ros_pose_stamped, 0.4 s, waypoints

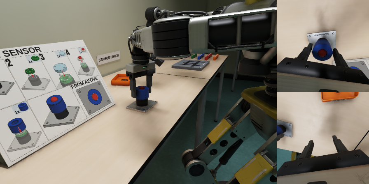R 322 -347 152, 0 0 -100, -6 -100 0, 64. L 397 -119 61, 0 0 -100, 80 60 0, 68. Base. Camera 429 561 320, -3 -93 -35, -100 4 -3
right_pose: {position: {x: 0.3225, y: -0.3468, z: 0.1516}, orientation: {x: -0.999, y: 0.032, z: 0.000, w: 0.000}}
right_gripper: {position: 0.0636}
left_pose: {position: {x: 0.3971, y: -0.1189, z: 0.0614}, orientation: {x: 0.449, y: 0.894, z: 0.001, w: 0.000}}
left_gripper: {position: 0.0683}
base: {forward: 0.0000, left: 0.0000, turn_left: 0.000}

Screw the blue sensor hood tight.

right_pose: {position: {x: 0.3225, y: -0.3468, z: 0.1516}, orientation: {x: -0.999, y: 0.032, z: 0.000, w: -0.001}}
left_pose: {position: {x: 0.3964, y: -0.1189, z: 0.0611}, orientation: {x: 0.059, y: 0.998, z: 0.001, w: 0.000}}
left_gripper: {position: 0.0678}
base: {forward: -0.0003, left: 0.0000, turn_left: 0.000}
